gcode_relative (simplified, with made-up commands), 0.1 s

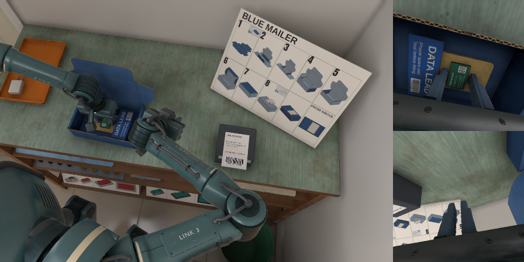R 492 -147 129, 64 -3 -77, 4 100 -1, 10. L 425 92 24, 0 0 -100, -24 97 0, 40. Base. Camera 146 -380 984, 36 17 -92, 44 -90 1

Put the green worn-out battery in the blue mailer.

T2 G91 G1 X-0.5 Y-0.2 Z3.0
